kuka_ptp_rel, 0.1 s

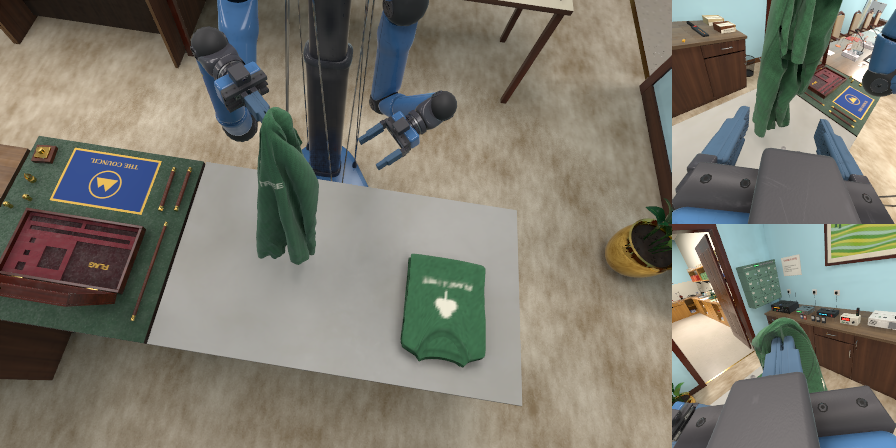R joints -5 39 141 40 -92 0, 532 -36 757, 71 70 -4, 70 -71 -1, 2. L joints 37 -5 146 78 -103 -41, 397 189 494, 58 -75 -31, -79 -61 1, 80. Torso joints 803. Base. Camera 997 134 1396, -39 -1 -92, -13 99 4

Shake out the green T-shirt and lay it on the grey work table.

R: PTP_REL {A1 -0.05, A2 0.00, A3 -0.01, A4 -0.05, A5 0.00, A6 -0.01}
R: GRIP(0.0)
